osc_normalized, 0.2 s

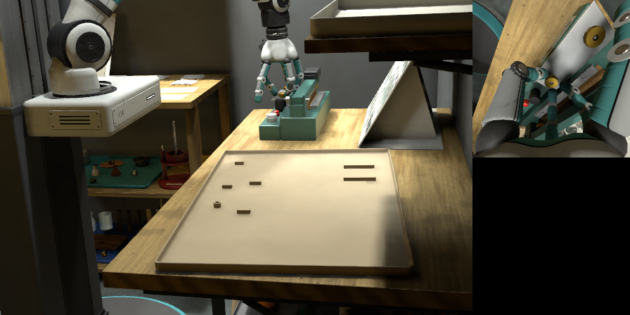R 441 437 82, 5 1 -100, 96 -29 5, 30, tips 0 -23 144, 111 -36 130, 14 19 146, -11 20 146, -89 -29 145. Base. Camera 762 -1354 438, -24 93 -29, 97 23 -6

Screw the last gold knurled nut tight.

[0.000, 0.000, 0.000, 0.000, 0.000, 0.000, 0.58, 0.000, -0.003, 0.022, 0.000, 0.000, 0.000, -0.016, -0.013, 0.001, 0.004, -0.013, 0.012, 0.000, 0.000, 0.000, 0.000, 0.000, 0.000]
